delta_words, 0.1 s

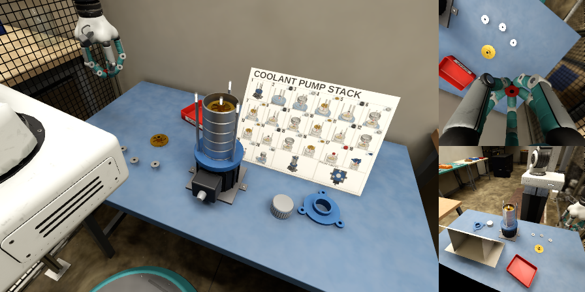R -318 321 661, 0 100 -1, -70 1 71, 20, tips 0 -17 146, 16 -5 146, 10 15 146, -11 15 145, -17 -6 146. Base. Camera 584, 2 68 73, 100 -3 0

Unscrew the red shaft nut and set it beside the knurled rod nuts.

R left 7 down 53 away 5 cw 11 close 14t500510495i486503492m492490493r507489493l515505491 B500500500
